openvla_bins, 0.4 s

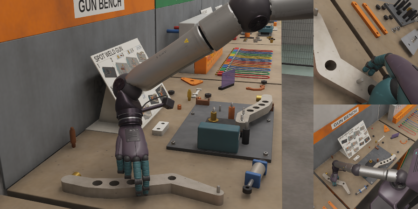R -41 189 880, 2 95 32, 14 31 -94, 67, tips 15 6 124, 24 88 126, 6 88 126, -10 40 66, -21 39 60. Base. Camera 487, -1 -95 -32

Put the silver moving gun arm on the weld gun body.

128 129 128 128 128 128 163 128 132 128 128 124 128 128 124 128 128 128 128 128 128 128 128 128 128
